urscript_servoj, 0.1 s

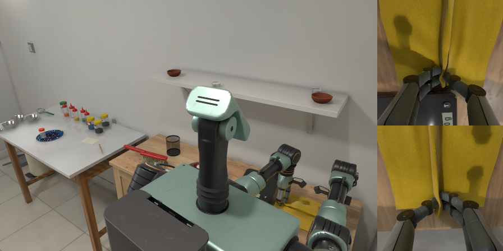R joints 58 -12 44 -7 -102 2, 666 -123 20, 0 0 -100, 99 11 0, 3, tips 0 -12 146, 12 7 148, -12 9 148. L joints 55 -17 48 -10 -104 18, 647 74 21, 0 0 -100, -99 -11 0, 3, tips 0 14 146, 12 -6 148, -12 -6 148. Torso joints 612. Base. Camera -309 -274 834, 66 62 -43, 67 -74 -2
servoj([1.0079, -0.2043, 0.7656, -0.1136, -1.7746, 0.0420]) # right
rq_move(250) # right
set_thumb([0.000, -0.012, 0.146]) # right
set_index([0.012, 0.007, 0.148]) # right
set_middle([-0.012, 0.009, 0.148]) # right
servoj([0.9569, -0.3003, 0.8397, -0.1763, -1.8072, 0.3171]) # left
rq_move(249) # left
set_thumb([0.000, 0.014, 0.146]) # left
set_index([0.012, -0.006, 0.148]) # left
set_middle([-0.012, -0.006, 0.148]) # left
set_torso([0.612])
set_base([0.000, 0.000, 0.0000])

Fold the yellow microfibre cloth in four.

servoj([1.0053, -0.2038, 0.7619, -0.1133, -1.7754, 0.0423]) # right
rq_move(255) # right
set_thumb([0.000, -0.002, 0.143]) # right
set_index([0.012, 0.001, 0.144]) # right
set_middle([-0.012, 0.001, 0.144]) # right
servoj([0.9571, -0.2990, 0.8342, -0.1757, -1.8061, 0.3169]) # left
rq_move(255) # left
set_thumb([0.000, 0.000, 0.141]) # left
set_index([0.012, 0.005, 0.143]) # left
set_middle([-0.012, 0.004, 0.143]) # left
set_base([0.000, 0.000, -0.0001])
